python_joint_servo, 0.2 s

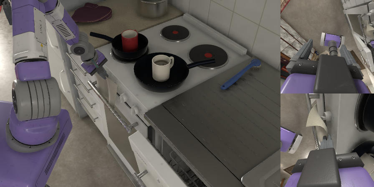R joints -37 58 -45 119 -94 -1 51, 469 -203 896, 31 -24 -92, 73 -56 39, 2. L joints -13 18 -6 99 -20 67 15, 439 191 1152, 0 0 -100, 0 -100 0, 94. Torso joints 295. Camera -465 -574 1723, 71 16 -69, 20 -98 -2
right.servo_j([-0.638, 1.013, -0.791, 2.070, -1.647, -0.011, 0.893])
right.gripper.move(0.002)
left.servo_j([-0.220, 0.307, -0.112, 1.730, -0.342, 1.169, 0.259])
left.gripper.move(0.094)
torso.move(0.295)

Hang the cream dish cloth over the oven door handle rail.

right.servo_j([-0.496, 0.938, -0.579, 2.086, -1.791, 0.203, 0.993])
right.gripper.move(0.004)
left.servo_j([-0.220, 0.307, -0.112, 1.729, -0.342, 1.170, 0.257])
